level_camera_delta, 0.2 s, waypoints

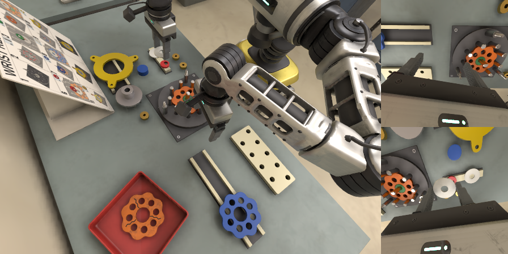R -61 449 522, 0 100 0, -56 0 83, 53. L 79 449 249, -1 100 0, -36 -1 93, 98. Base. Camera 566, 7 89 45, 100 -8 0

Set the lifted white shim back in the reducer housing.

R528500459500500500490 L527501456499495499500 B500500500
